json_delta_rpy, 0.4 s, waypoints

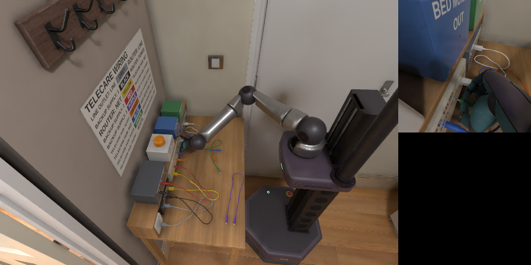R 671 -112 829, 53 8 -84, 0 -100 -9, 0, tips 16 36 107, 18 55 110, 7 45 63, -10 43 56, -22 41 51. Base. Camera 394 685 1845, 14 -67 -73, -99 -13 -6

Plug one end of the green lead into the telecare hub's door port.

{"arm": {"position": {"x": 3.5, "y": 0.4, "z": 0.2}, "rotation": {"roll": 0.0, "pitch": 0.0, "yaw": 0.1}, "thumb": {"thumb_x": 4.0, "thumb_y": 20.5, "thumb_z": -13.0}, "index": {"index_x": 5.1, "index_y": -19.5, "index_z": -15.0}, "ring": {"ring_x": -0.1, "ring_y": 0.3, "ring_z": -0.5}, "little": {"little_x": 0.5, "little_y": 0.0, "little_z": 0.1}}}
